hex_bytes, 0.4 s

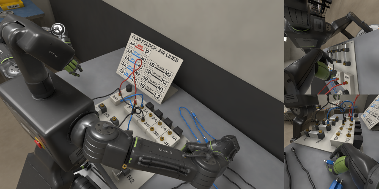R 239 814 370, -49 74 -46, -70 -3 71, 11, tips 15 29 124, 16 64 125, 6 44 74, -10 40 66, -22 39 59. L -300 615 753, 61 79 -8, 13 0 99, 13, tips 15 -27 124, 15 -67 125, 6 -44 74, -10 -41 66, -21 -39 60. Base. Camera 826, 4 71 70, 100 -6 0

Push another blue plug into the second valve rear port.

7C37FB8407CF80B7D6E31800800800800800800800800800800800800800800800800800800800800800DE4800800800800800800800800800800800800800800800800800800
